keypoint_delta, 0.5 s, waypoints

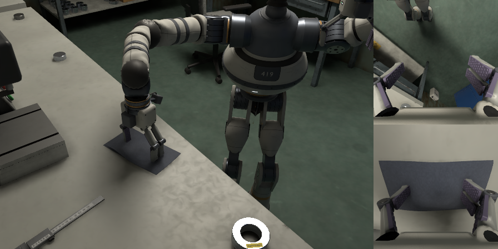R -122 632 715, 0 100 -1, 79 0 -61, 104. L 455 408 897, 0 100 0, 99 0 -13, 120. Camera 642, 0 61 79, 100 -1 0

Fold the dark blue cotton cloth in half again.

R505502537470499429531500574 L500500500499499500499500500
